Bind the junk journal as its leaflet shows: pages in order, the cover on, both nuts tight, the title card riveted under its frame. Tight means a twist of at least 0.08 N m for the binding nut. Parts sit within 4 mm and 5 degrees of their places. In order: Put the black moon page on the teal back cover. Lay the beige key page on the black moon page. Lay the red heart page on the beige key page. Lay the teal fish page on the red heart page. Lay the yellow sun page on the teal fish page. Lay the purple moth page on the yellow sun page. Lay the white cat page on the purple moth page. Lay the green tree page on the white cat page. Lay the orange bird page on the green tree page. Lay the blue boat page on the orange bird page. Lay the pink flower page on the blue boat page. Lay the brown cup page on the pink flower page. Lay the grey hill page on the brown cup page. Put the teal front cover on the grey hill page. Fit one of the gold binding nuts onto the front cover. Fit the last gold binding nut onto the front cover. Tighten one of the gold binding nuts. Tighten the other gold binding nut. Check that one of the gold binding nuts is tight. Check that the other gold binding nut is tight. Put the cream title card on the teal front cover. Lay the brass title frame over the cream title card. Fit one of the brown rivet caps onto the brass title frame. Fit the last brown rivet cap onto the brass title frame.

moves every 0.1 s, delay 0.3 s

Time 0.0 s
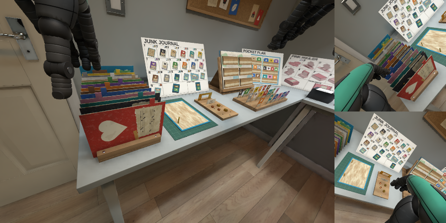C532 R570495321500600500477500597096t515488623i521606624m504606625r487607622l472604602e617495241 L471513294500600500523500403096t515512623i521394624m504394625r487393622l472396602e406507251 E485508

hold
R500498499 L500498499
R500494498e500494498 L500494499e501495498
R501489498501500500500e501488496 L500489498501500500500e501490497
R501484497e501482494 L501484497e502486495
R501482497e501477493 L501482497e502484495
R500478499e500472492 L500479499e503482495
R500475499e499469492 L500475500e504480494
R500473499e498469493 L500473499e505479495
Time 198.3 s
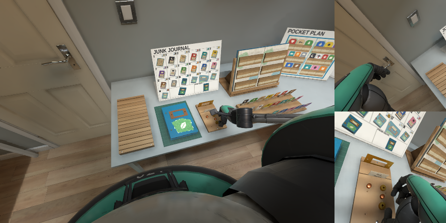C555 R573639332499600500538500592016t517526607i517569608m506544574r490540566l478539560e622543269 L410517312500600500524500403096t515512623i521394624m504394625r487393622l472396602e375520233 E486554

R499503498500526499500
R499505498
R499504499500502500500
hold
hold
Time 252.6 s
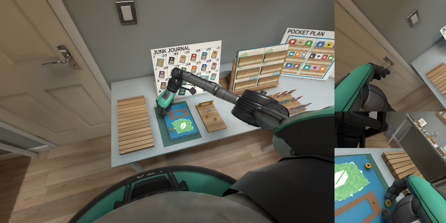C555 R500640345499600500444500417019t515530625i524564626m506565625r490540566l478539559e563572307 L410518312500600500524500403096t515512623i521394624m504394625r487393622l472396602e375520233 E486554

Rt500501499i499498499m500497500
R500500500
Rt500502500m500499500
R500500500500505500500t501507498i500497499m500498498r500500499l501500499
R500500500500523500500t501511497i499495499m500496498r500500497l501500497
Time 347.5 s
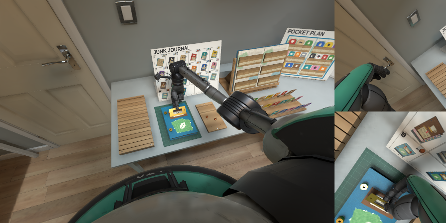C555 R516637351518561423489579560000t515541625i524553626m506553625r489543556l478542551e557576304 L410517312500600500524500403096t515512623i521394624m504394625r487393622l472396602e375520233 E486554

Rt500498500i500502500m500502500
Rt500498500i500503500m500503500
Rt500497500i500503500m500503500
Rm500501500
hold
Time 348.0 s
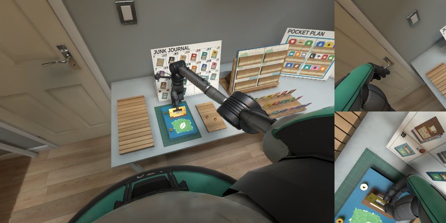C555 R515637351518561423489579560001t515539625i524554625m506555625r489543556l478542551e557576304 L410517312500600500524500403096t515512623i521394624m504394625r487393622l472396602e375520233 E486554

R500500500503498501500i500501500m500499500r500500501
R499500500506497502500
R499500500507496503500
R499501500506496503500
R500501501506497503500
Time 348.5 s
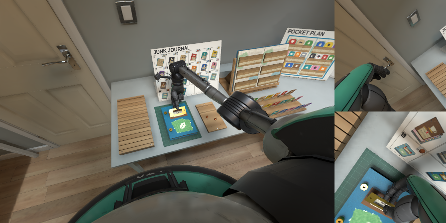C555 R515637351518562424487578561006t515536625i524557625m506557625r489543556l478542551e557577304 L410517312500600500524500403096t515512623i521394624m504394625r487393622l472396602e375520233 E486554

R500501501507497503500
R500500500509498503500r500500502l501498503
R500500499510499503500r501497504l500499503
R500500499511500503500i499500500m500501500r500498506l500499503
R501500499510500503500r500500504l501497504
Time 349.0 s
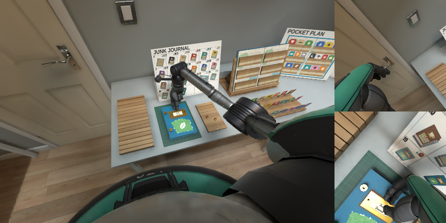C555 R515638352519572434479569569006t515536625i524558625m506557625r490543557l478542551e563580301 L410517312500600500524500403096t515512623i521394624m504394625r487393622l472396602e375520233 E486554

R501500498506500502500r500500504l501498504
R501500497i500499500r500499503l501499503
R501500497r500500502
R501500497500500500500r500500501l500500502
R501500497r500500501
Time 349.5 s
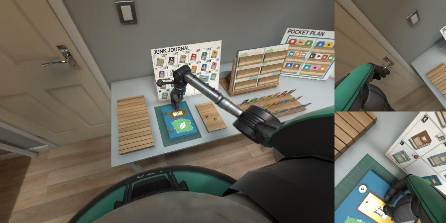C555 R515638352516584448476555580007t515536625i523558625m506558625r490541564l479539557e571583295 L410517312500600500524500403096t515512623i521394624m504394625r487393622l472396602e375520233 E486554

R501500497
hold
hold
R500499502
R499497504
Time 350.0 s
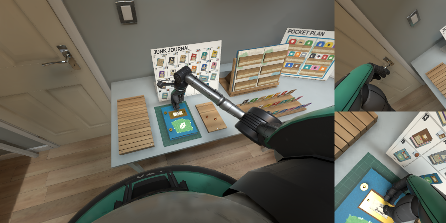C555 R516638351516584448476555580006t515536625i524557625m506558625r490540566l478539560e572583294 L410517312500600500524500403096t515512623i521394624m504394625r487393622l472396602e375520233 E486554

R499492504502500501500
R499488501504500501500t500498500i500503500m500502500
R500484498507500502500t500495500i500505500m500504500
R501482497510500503500m500504500
R502484497510500503500
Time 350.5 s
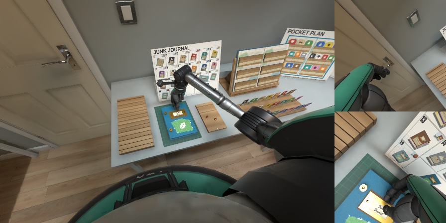C555 R515637352515584448475554581006t515536625i524557625m506558625r490540566l478539560e572583295 L410517312500600500524500403096t515512623i521394624m504394625r487393622l472396602e375520233 E486554

R502488497507500502500
R501492498504500502500
R500495499502500501500
hold
R500499500
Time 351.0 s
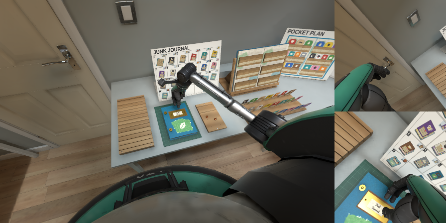C555 R516629351512592463473539588016t515531625i524562625m506562625r490540566l478539560e580583291 L410517312500600500524500403096t515512623i521394624m504394625r487393622l472396602e375520233 E486554

R500500500500500500500
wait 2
Rt500496501i500507502m500497498
Rt500483502i498521503m499486485
Rt500468501i495533501m499480467
Rt500465498i495533496m500489460
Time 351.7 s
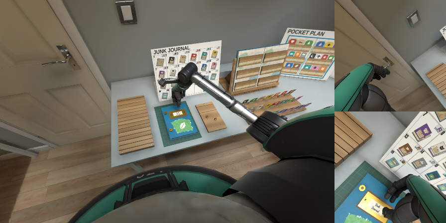C555 R516628351511593464473538589016t515531625i524562626m506562625r490540566l478539560e580583290 L410517312500600500524500403096t515512623i521394624m504394625r487393622l472396602e375520233 E486554

R500499500t500474496i494521495m501498470
Rm501500484
Rm500499493
hold
Rt501499500
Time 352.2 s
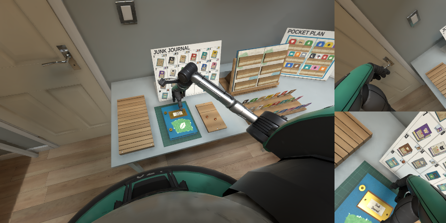C555 R516628351511593464473538589064t515493625i518600626m506544581r490540566l478539560e580583290 L410517312500600500524500403096t515512623i521394624m504394625r487393622l472396602e375520233 E486554

hold
hold
R510500497502500501500t500502501i500498501
R521500494504500501500t499508501i499492501
R533501490506499502500t499511501i499488501e538491480
R542503488507499503500t500512500i500487496
